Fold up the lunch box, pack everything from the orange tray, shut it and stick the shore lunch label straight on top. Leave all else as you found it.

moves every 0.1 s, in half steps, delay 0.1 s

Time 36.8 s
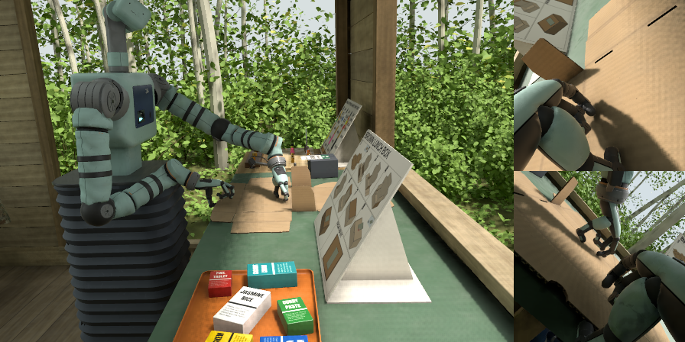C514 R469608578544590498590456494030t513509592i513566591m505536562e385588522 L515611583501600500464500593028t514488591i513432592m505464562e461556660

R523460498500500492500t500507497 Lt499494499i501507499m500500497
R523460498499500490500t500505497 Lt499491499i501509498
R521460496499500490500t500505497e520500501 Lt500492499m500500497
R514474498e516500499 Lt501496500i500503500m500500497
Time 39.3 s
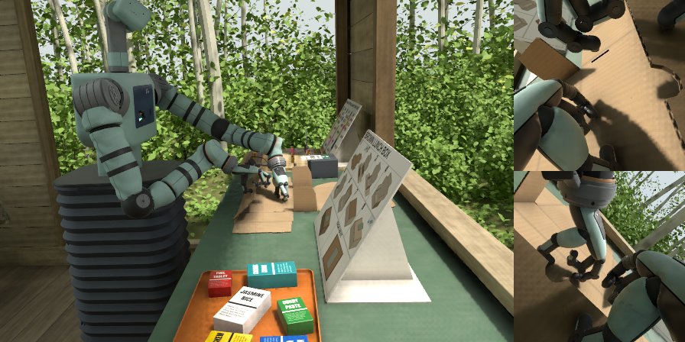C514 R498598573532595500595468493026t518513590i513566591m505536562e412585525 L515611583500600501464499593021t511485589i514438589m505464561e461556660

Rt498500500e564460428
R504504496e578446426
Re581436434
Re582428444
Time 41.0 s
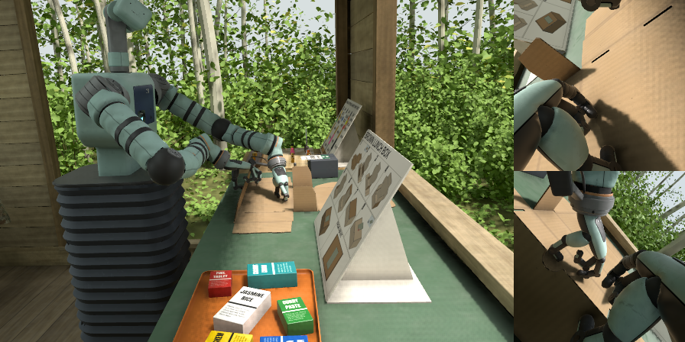C514 R487594570523597504596476512026t516513590i513566591m505536562e441550492 L515611583500600501464499593022t512485589i514438590m505464561e461556660

R457508452497470517500
R465512451497470517500t498500500
R472518447495470515500
R475526438494468517500
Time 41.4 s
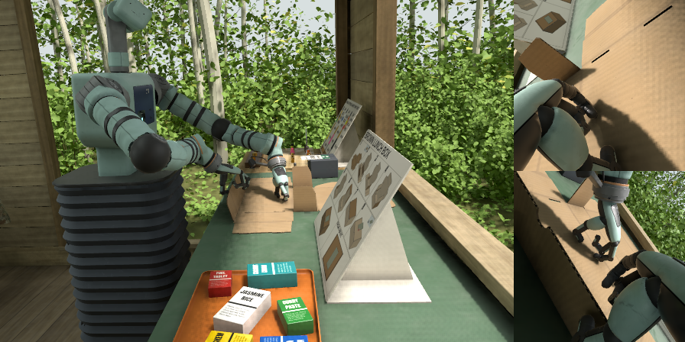C514 R479596562513599505594486532026t515513590i513566591m505536562e436542481 L515611583500600501464499593022t512486589i514438590m505464561e461556660

R479528437494468517500
R483524444494470514500
R494514459495472510500e492450483
R518496478497478506500e510454496
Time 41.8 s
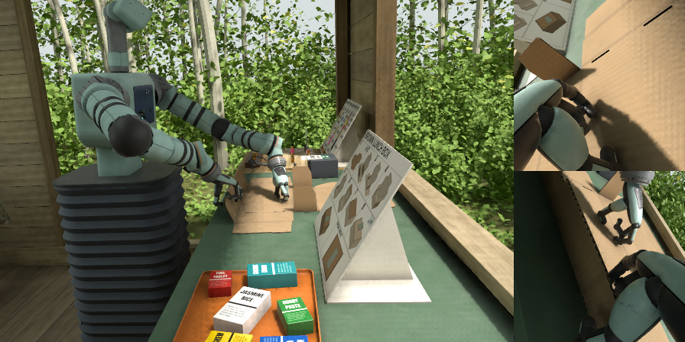C514 R474602549501600502585498553026t514513590i513566591m505536562e430530472 L515611583500600502464499593022t512486589i514438590m505464561e461556660

R538480494499482501500e525456506
R551474504500480500500e535456514
R555474511501474501500t501500500e543458525
R549478523501470501500e547454530
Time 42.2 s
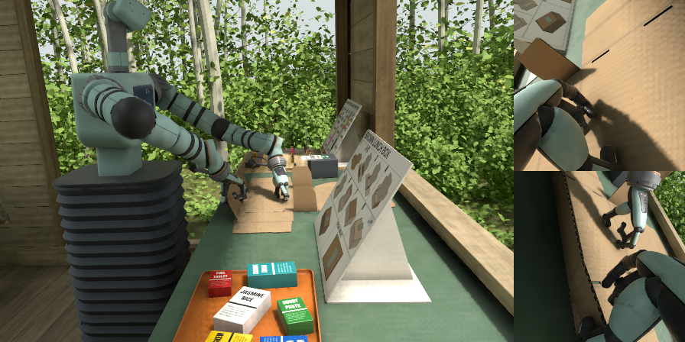C514 R481599547500600501575500566026t514513590i513566591m505536562e434520473 L515611583500600502463499593022t512486590i514438590m505464561e461556660

R540480534500468500500e553456538
R530482546499466499500e554460545
R518484554500466500500e551470551
R501488557499466501500e543474545
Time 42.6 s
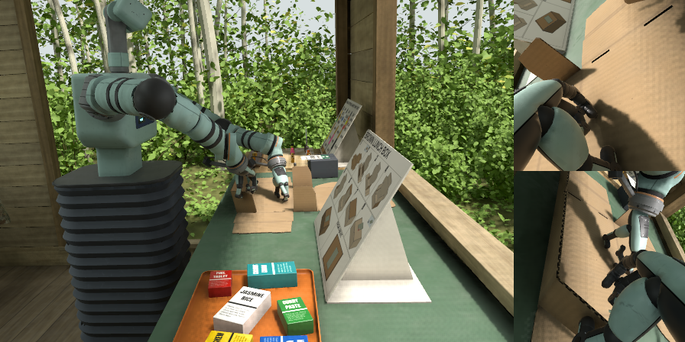C514 R490596554499600501557499582026t515513590i513566591m505536562e446511481 L515611583500600502464498593023t512486590i514438590m505464561e461556660

R486494558500468500500t499500500e536484541
R477500555500470500500e529498536
R473502550500474500500
R471508542500482500500t499501500
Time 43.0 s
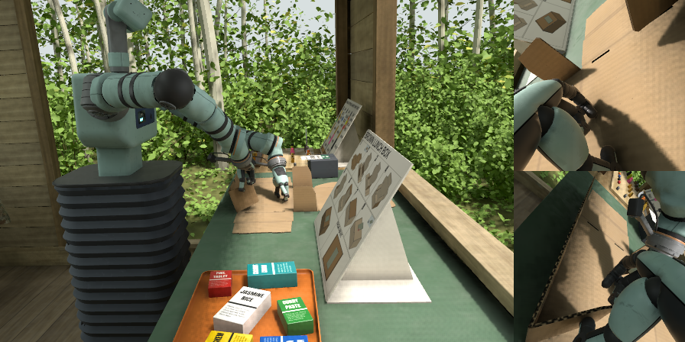C514 R489594567499600501535500594026t514512591i513566591m505536562e454508490 L515611583500600502464499593023t512486590i514437590m505464561e461556660

R471512530500488500500
R474510522500492500500
R480508514
R490504507
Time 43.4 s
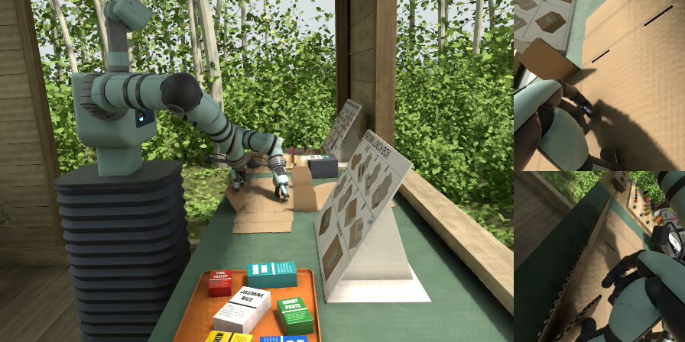C514 R482597574499600500524500597026t512513591i513566591m505536562e456510494 L515611583500600501464499593023t512486590i514437590m505464561e461556660

hold
Rt501501500
hold
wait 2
R497498503
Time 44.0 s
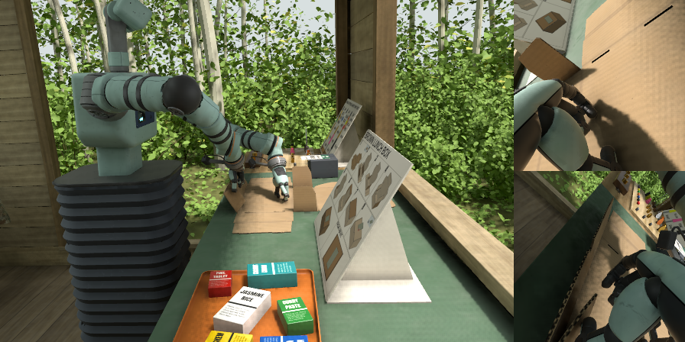C514 R481597575499600500524500597026t513513590i513566591m505536562e456511494 L515611583500600501464499593023t512486590i514437590m505464561e461556660

Rt501500500
hold
hold
R512480486500502500500t501500500
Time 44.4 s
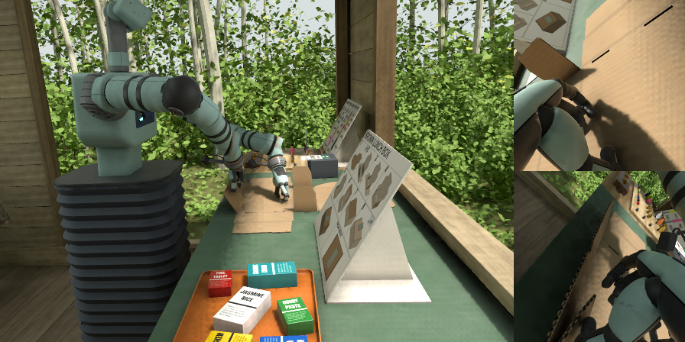C514 R481597575499600500524500597026t513513590i513566591m505536562e456512494 L515611583500600501464499593023t512486590i514437590m505464561e461556660

R523460470499508501500
R521444455499518501500
R516440444500524500500
R519460435503520500500
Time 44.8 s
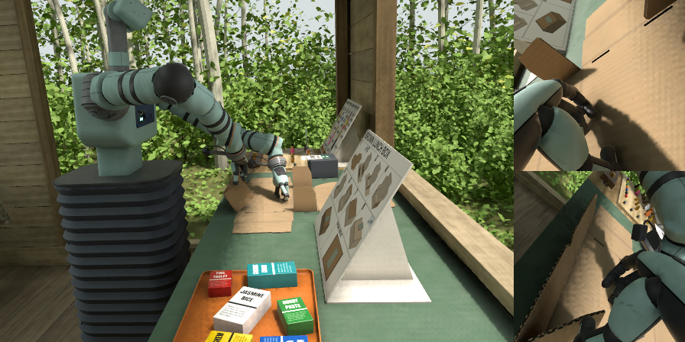C514 R485586566499600500536500593026t514513590i513566591m505536562e451502487 L515611583500600501464499593023t512486590i514437590m505464561e461556660

R526484429507514499500
R537498423511508495500
R549506421516504493500
R550512419517504492500
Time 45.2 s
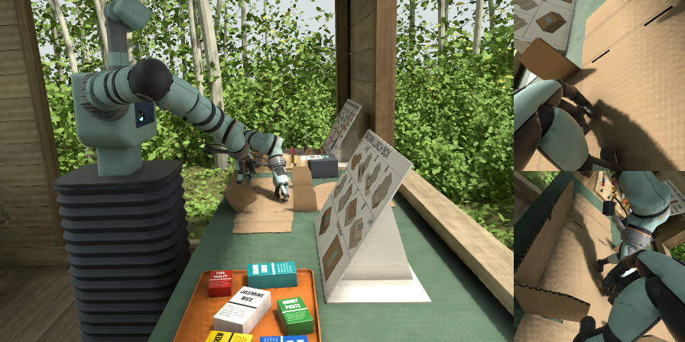C514 R493585550502600509542491590026t514513590i513566591m505536562e440505477 L515611583500600501463499593023t512486590i514437590m505464561e461556660

R545518419514504492500
R533528422513504493500
R522536424509504495500
R513548427506504494500
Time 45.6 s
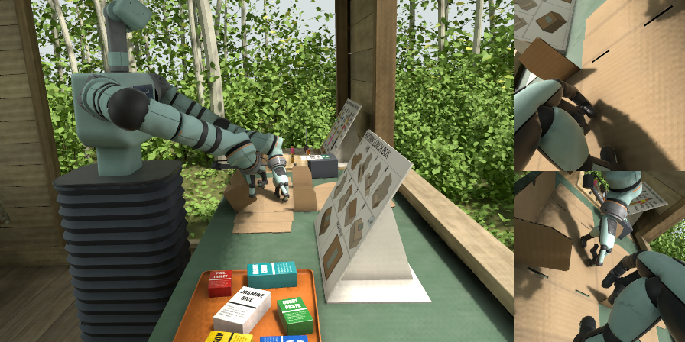C514 R500591532507598518544480588026t514513590i513566591m505536562e430519470 L515611583500600502463499593023t512486590i514437590m505464561e461556660

R512556431504504496500
R512556437504504499500e473568501
R508548448504504499500e474566505
R504528469e483538502
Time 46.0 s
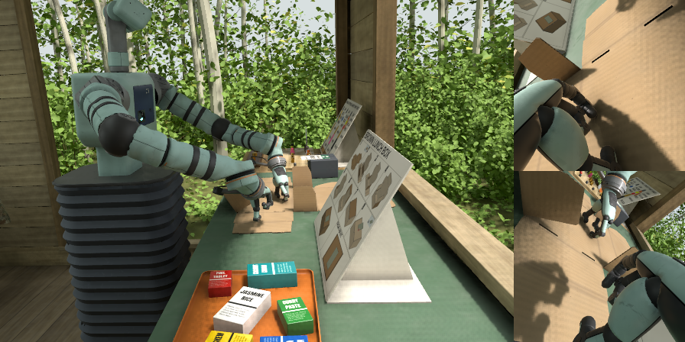C514 R502601520509597522546477586026t514513590i513566591m505536562e426530470 L515611583500600502463499593023t512486590i514437590m505464561e461556660

R502508490
hold
hold
hold
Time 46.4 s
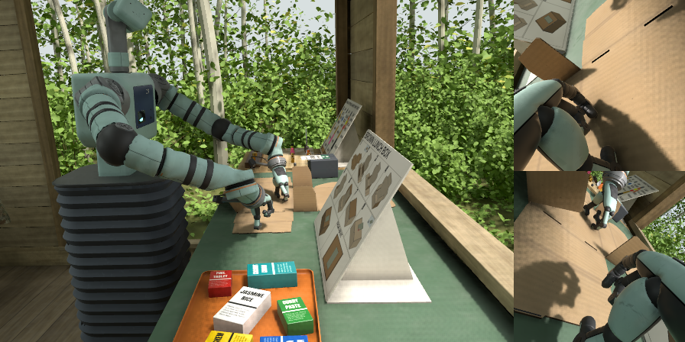C514 R503604517510597522547476585026t514513590i513566591m505536562e424535470 L515611583500600502464499593023t512486590i514437590m505464561e461556660

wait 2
R501496504
hold
R501498501
hold
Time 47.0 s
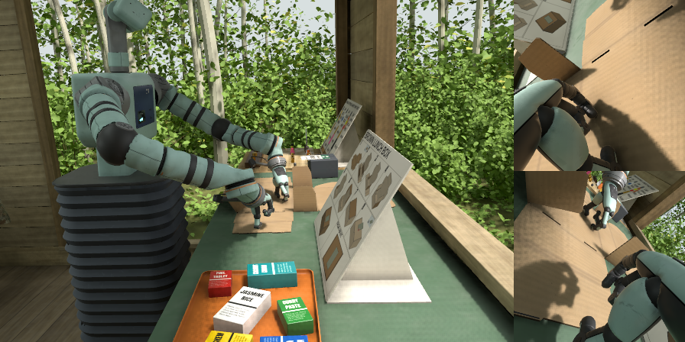C514 R503603517510597522547476585026t514513590i513566591m505536562e424534470 L515611583500600502463499593023t512486590i514437590m505464561e461556660

hold
R501514499 L496520504
R502528496e497532511 L496522504
R503528494e497534511 L496524504
R503522497 L496526504
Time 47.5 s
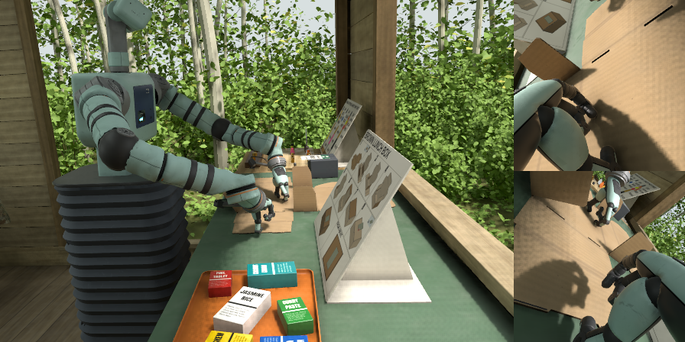C514 R503608516510597522546476585026t514513590i513566591m505536562e424538472 L515611583500600502463499593023t511486590i514437590m505464561e461556660

R503512506
R502502514
R502502520t499500500
R502502520
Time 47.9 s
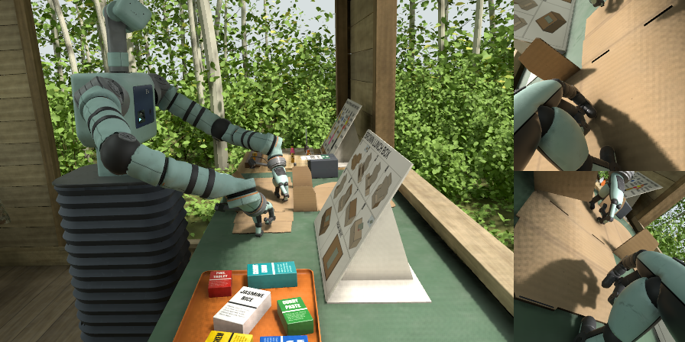C514 R503609518510597522547476585025t513513590i513566591m505536562e424541473 L515611583500600502463499593023t511486589i514437590m505464561e461556660

R501502516
R504502513t501501500
L498526504
Rt503502500
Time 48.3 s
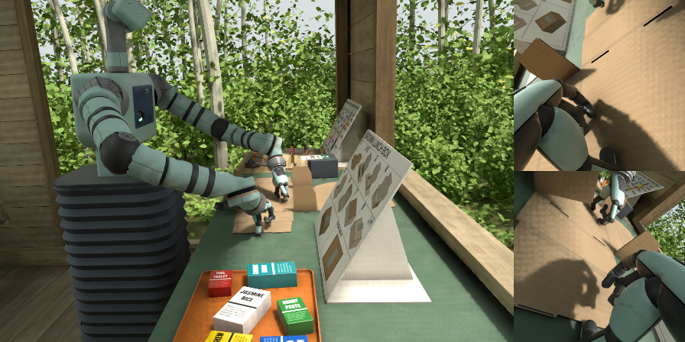C514 R503609519510597521547477585028t511511591i513566591m505536562e425540473 L515611583500600502463499593023t511486590i514437590m505464561e461556660

R504502510501500499500
Rt504503500
R504500510t504504499
R503494511503500500500
R503484511504500499500t505505499
R505470514506500497500
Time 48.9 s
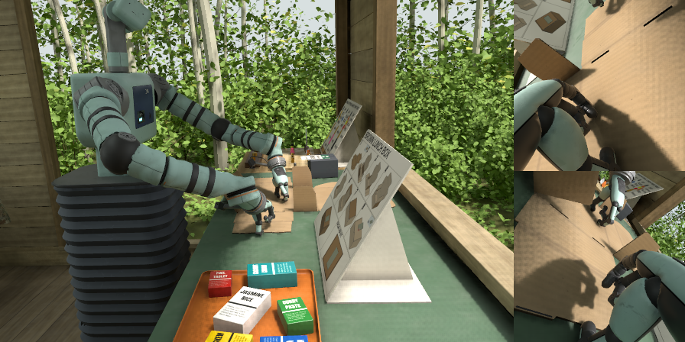C514 R503608519511597522546476585028t511510592i513566591m505536562e425540473 L515611583500600502463498593023t511486590i514437590m505464561e461556660

R505460520507500496500t506506498
R503454530509500497500
R503456538509502497500t506508497
R505464543507502499500t506508497
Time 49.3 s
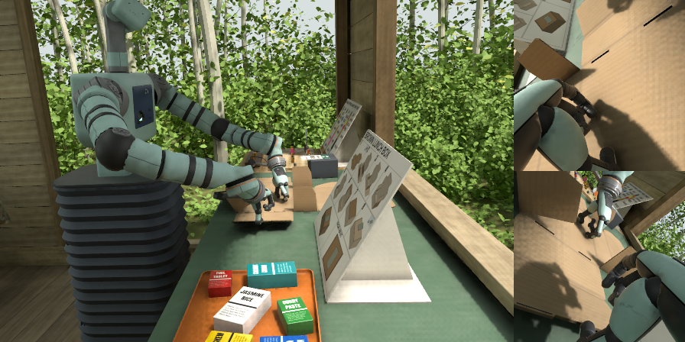C514 R504599521513596526545471584029t512510591i513566591m505536562e423537471 L515611583500600502463498593023t511486590i514437590m505464561e461556660

R503476538507500499500
R501502501503500500500t506506498e496500498
R500526462497500503500t505502499e490506498
R500544453
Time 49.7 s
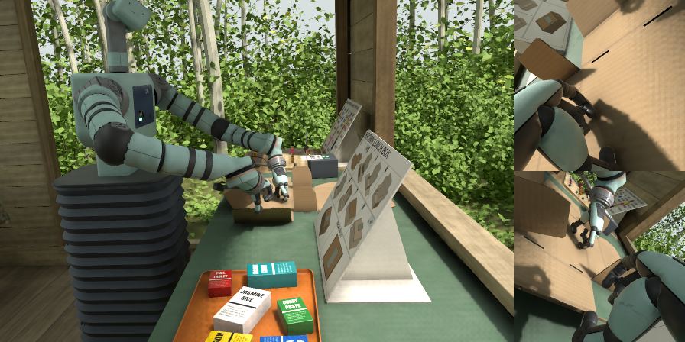C514 R503597522513595527545470584021t518518588i513566591m505536562e423535470 L515611583500600501463499593023t511486589i514437590m505464561e461556660

R500554462t497496502e490544512
R501552477499502501500t496495502e494542514
R503542492t495496502e500530514
R503524506500500500500e501518510
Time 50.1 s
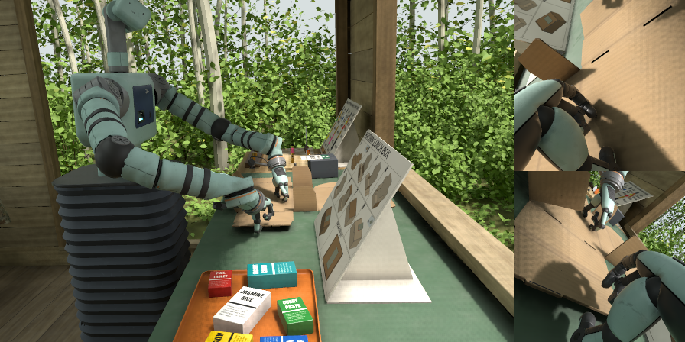C514 R503607516512596526545471584024t515514590i513566591m505536562e421542472 L515611583500600502463499593023t511486589i514437589m505464561e461556660

R502506517503500497500e498508504
R502500523503500497500
R504500524504500499500
R502500517
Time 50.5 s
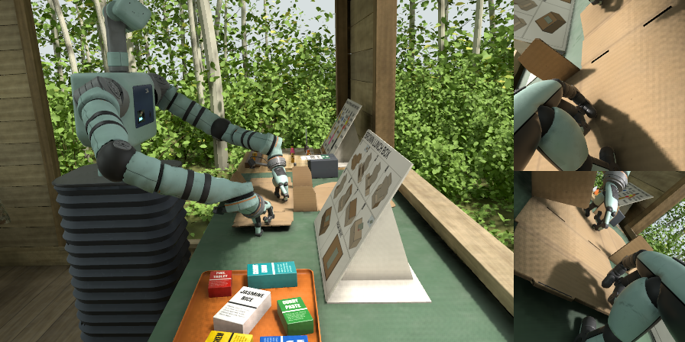C514 R503609520514595528545468584025t513513590i513566591m505536562e421545474 L515611583500600502464499593023t511486589i514437589m505464561e461556660

hold
Rt500499500
R503500500
hold
Rt501500500
hold
R504502499
hold
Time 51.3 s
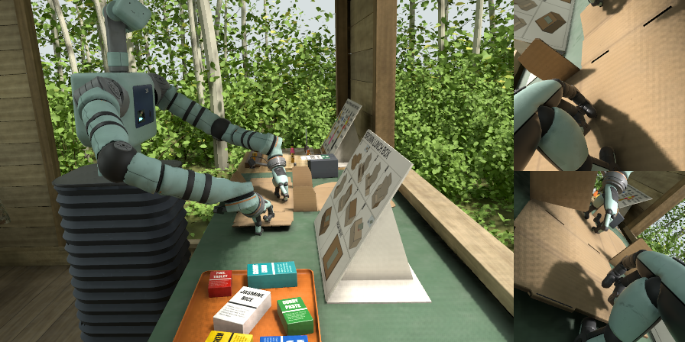C514 R503609521514595529545468583026t513513590i513566591m505536562e422545474 L515611583500600502464499593023t511486589i514437589m505464561e461556660

hold
R504496513506500497500
R505488528510500493500
R505474531510500493500e487518504
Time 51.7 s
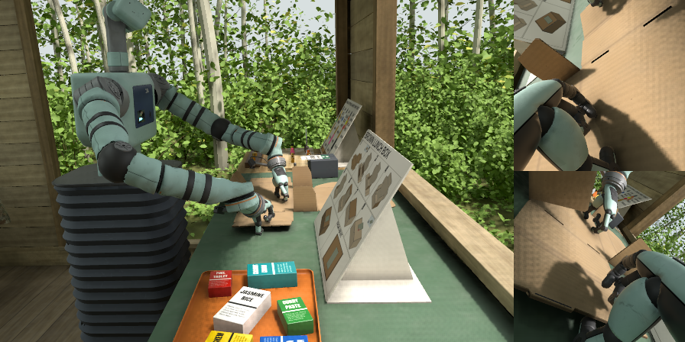C514 R503608522515594531545466583026t514513590i513566591m505536562e422546474 L515611583500600502464499593023t511486589i514437589m505464561e461556660

R505460531511500495500
R505452537511500495500
R505446540511500495500
R507438543511500495500t500501500
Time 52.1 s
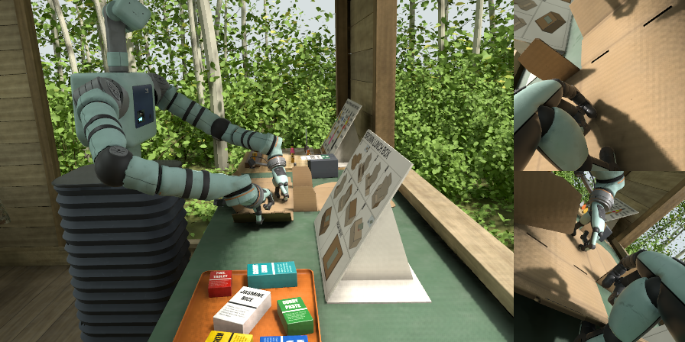C514 R504600529519591538543457580026t513513590i513566591m505536562e419548474 L515611583500600502463498593023t511486590i514437589m505464561e461556660

R507436545511500495500
R507438551510500496500
R508440555506500497500e521472496
R508448564e530468499
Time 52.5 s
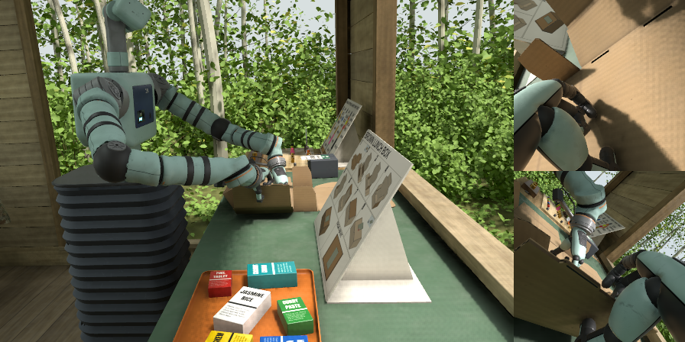C514 R505586539523587545541450576027t512512591i513566591m505537562e420544473 L515611583500600502463498593023t511486590i514437589m505464561e461556660

R508458570e535470505
R507470571494500506500t501503499
R505478564487500510500
R503486538490500507500
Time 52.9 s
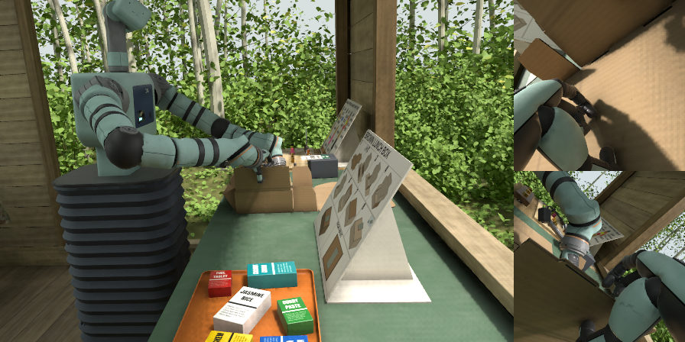C514 R506577555521588542542453578028t512511592i513566591m505538563e432532474 L515611583500600502463498593023t511486590i514437589m505464561e461556660

Rt503504498
Rt503504498
Rm499498500
Rt503504498
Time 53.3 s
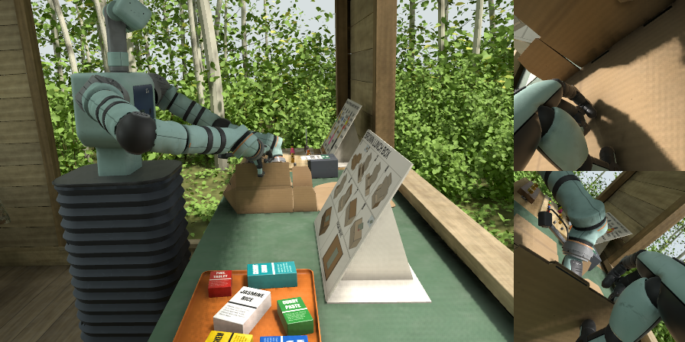C514 R506576558520590539543457579027t512512591i513566591m505538563e434530475 L515611583500600502464498593023t511486589i514437589m505464561e461556660

Rt504504497
hold
R507480496494500503500t504504497m500498499
R514452489486496508500
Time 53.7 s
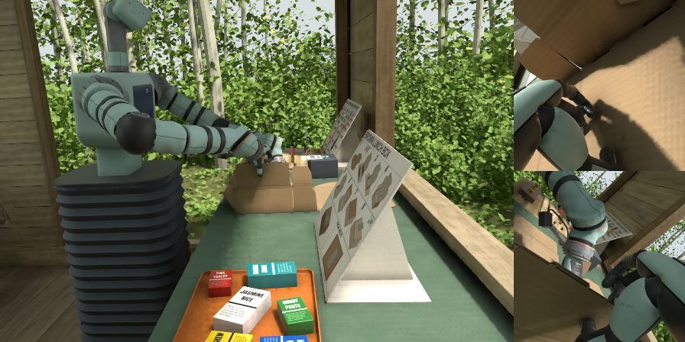C514 R506576558520590539542457580026t513513591i513566591m505537563e434530475 L515611583500600502464498593023t511486589i514437589m505464561e461556660

R523440486481494512500
R529448489481494512500t501500500m501501500
R521466494487496507500t499497501
R510486496494498503500t497497502
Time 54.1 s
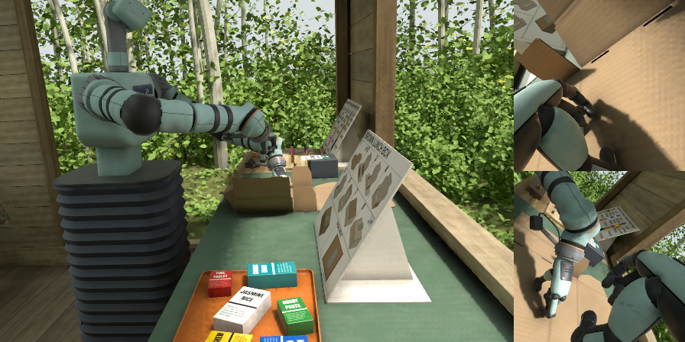C514 R510565555512595528542470586022t516517588i513566591m505535562e439519476 L515611583500600502464499593023t511486589i514437589m505464561e461556660

Rt497497502
hold
hold
Rt500499501i500501502m500500501
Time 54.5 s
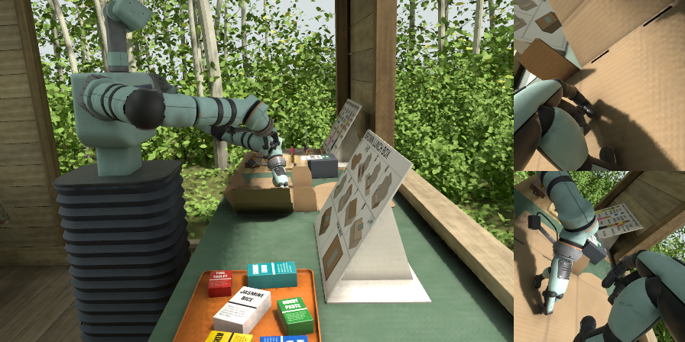C514 R510564554511596525541472587026t513513591i513566591m505536562e440517477 L515611583500600502464499593023t511486589i514437589m505464561e461556660

Rt501495508i500507509m499502513
Rt501487513i502516513m498512531
Rt501480511i503520509m498538539
Rt499482505i504512504m499550528
Rm500536512
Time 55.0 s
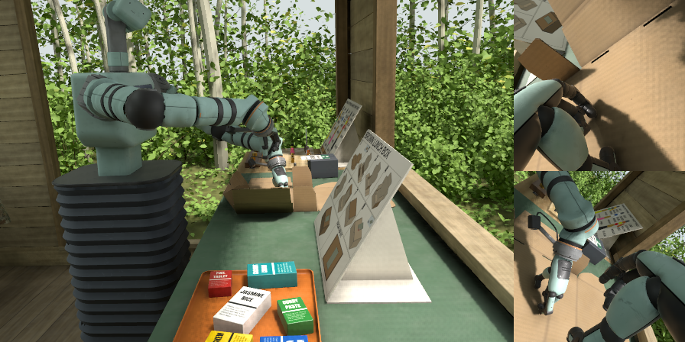C514 R510564554511596525541472587052t514501603i515583604m504548593e440517477 L515611583500600502464499593023t511486589i514437589m505464561e461556660

Ri502502500m500520501
Rm500509500
hold
hold
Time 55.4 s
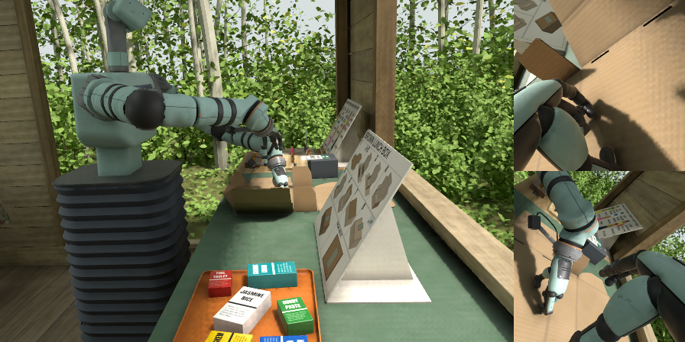C514 R510564554511596525541472587081t513490603i518589604m503588606e440517477 L515611583500600502464499593023t511486589i514437589m505464561e461556660

R503506509494502503500 L498496513499498501500
R502518517486504508500 L501456524499494501500
R499524525480504511500 L502422534497490500500i500498501m500500501
R495526532479504509500 L495410544499488499500
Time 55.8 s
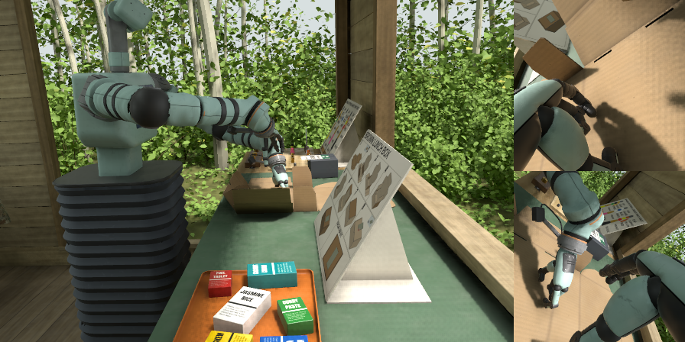C514 R511567556507598519544480588081t513490603i518589604m503590606e444514480 L516605586500600502461498592026t512487590i513434591m505464561e462553666

R491528537481504507500 L475420552500488500500m500500501
R489530538484504507500e536488538 L456434558500486500500
R490532539487502507500 L443448565499484501500
R493534539489502505500 L433460569500484503500
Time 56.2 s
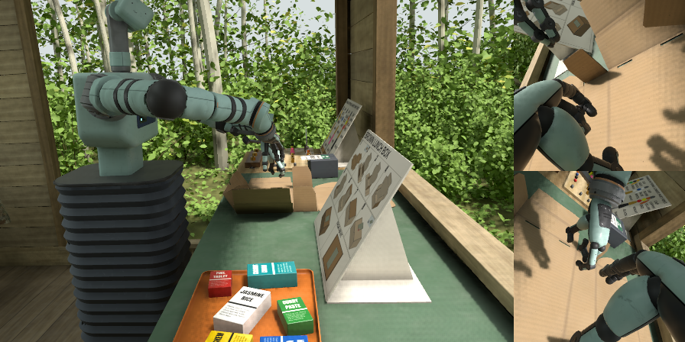C514 R510573562502600507547493588081t513490603i518589604m503590606e450512485 L511591596501600502453499588026t513488590i513433591m505464562e461549678

R493540537491500503500 L427474569500484503500
R493544537496500501500 L423486564500484503500
R492548538 L415496561501484501500
R491550537 L405504560501484501500
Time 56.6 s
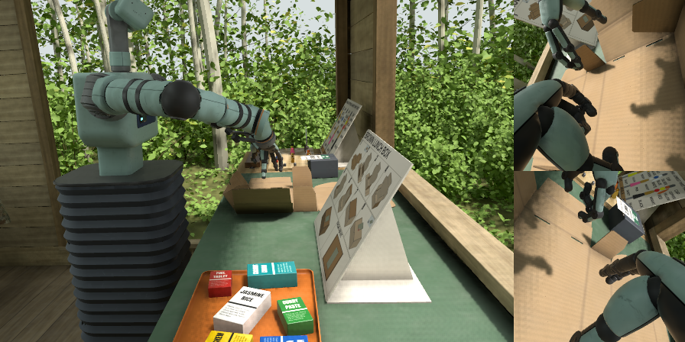C514 R509583570499600500547500588081t513490603i518589604m503590606e455515493 L497585610500600501442500581026t513488590i513433591m505464562e452547696

R491554534 L406510558500484503500
R491558534 L416516554500484503500
R494558528 L441524545501488501500
R497554523 L467530534501490501500e451512524
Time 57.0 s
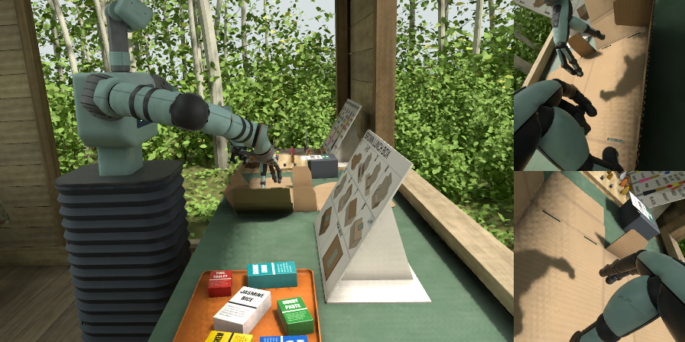C514 R507595578499600500547500588081t513490603i518589604m503590606e458523500 L478587623500600501432500573026t513488590i513433591m505464562e437546710

R497548517 L491544525501492501500
R498542513 L509558519
R498534507 L517552512500498500500
R497524506 L518538508500498500500
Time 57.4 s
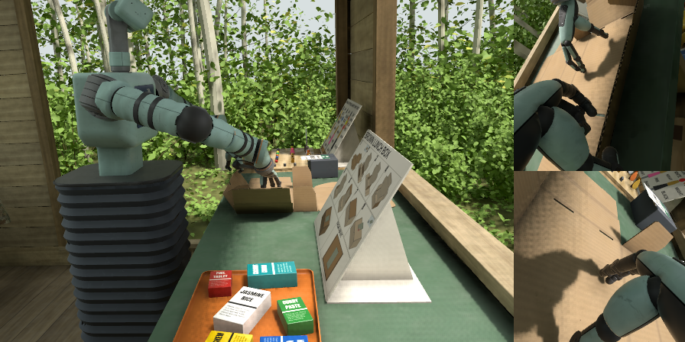C514 R507607583499600501548500588081t513490603i518589604m503589605e459532505 L476599630499600501428499570026t513488590i513433591m505464562e428551713

R494524503 L532510502500504500500
L552482497500512500500
Rt501500500 L561470489500520500500
Rm502502501 L560472479500528500500
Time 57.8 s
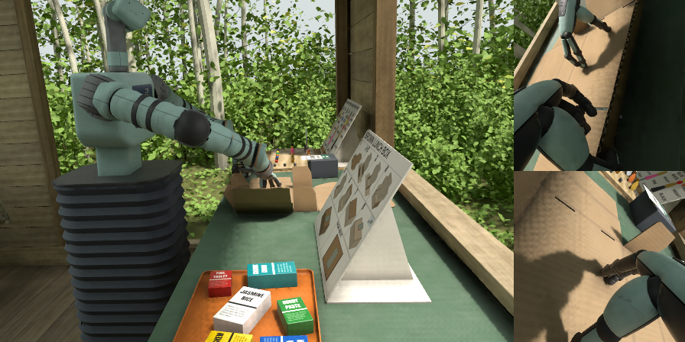C514 R507608583501600503548497588081t512489603i518589604m502588604e459533506 L484600629500600501432499574027t513488590i513433591m505464562e435548711

Rm502502502 L549478467500534500500
Rm502503502 L534480457500534500500
Rt501502501m502504502 L520484448500534500500t501500500
Rt501503501 L506490442500534500500
